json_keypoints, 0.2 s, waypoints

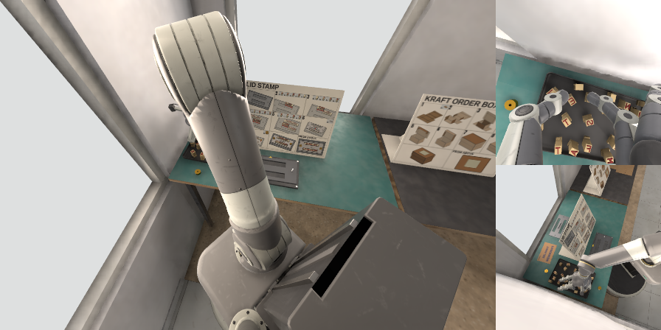R 610 -111 94, 33 20 -92, 73 -67 12, 33, tips 0 -30 176, 30 123 158, 0 26 178, -30 123 158. Base. Head -42 54. Camera -6 107 678, 43 -40 -81, -68 -74 0
{"arm": {"points": [570.3, -134.5, 204.7, 590.2, -93.0, 90.8, 629.0, -128.5, 96.9], "thumb": [0.0, -29.9, 176.3], "index": [30.3, 123.3, 158.3], "middle": [0.0, 26.3, 178.2], "ring": [-30.3, 123.3, 158.3]}, "base": [0.0, 0.0, 0.000], "head": [-0.741, 0.944]}

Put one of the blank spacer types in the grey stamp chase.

{"arm": {"points": [580.1, -124.4, 182.8, 611.2, -87.2, 70.7, 641.2, -120.8, 77.1], "thumb": [0.0, -26.9, 175.3], "index": [30.3, 125.1, 156.6], "middle": [0.0, 20.3, 177.1], "ring": [-30.3, 125.1, 156.6]}, "base": [0.1, 0.0, 0.000]}
